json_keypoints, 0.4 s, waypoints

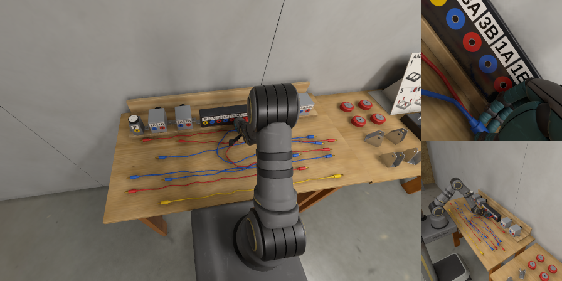R 534 -63 866, 27 -10 -96, 96 6 26, 7, tips 12 30 104, 20 50 105, 5 49 105. Base. Head -9 55. Camera 11 148 1554, 57 -9 -82, -15 -99 0
{"arm": {"points": [502.0, -51.7, 980.8, 521.2, -64.1, 862.2, 547.4, -62.5, 869.4], "thumb": [12.5, 29.6, 103.9], "index": [19.7, 50.2, 105.0], "middle": [5.2, 48.8, 104.9]}, "base": [0.0, 0.0, 0.000], "head": [-0.151, 0.958]}

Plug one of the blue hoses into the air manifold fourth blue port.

{"arm": {"points": [505.1, -40.7, 983.0, 514.9, -53.3, 863.6, 534.6, -51.0, 866.7], "thumb": [13.4, 40.2, 100.4], "index": [19.0, 45.9, 103.5], "middle": [4.9, 43.0, 102.1]}, "base": [0.2, 0.0, 0.000], "head": [-0.150, 0.958]}
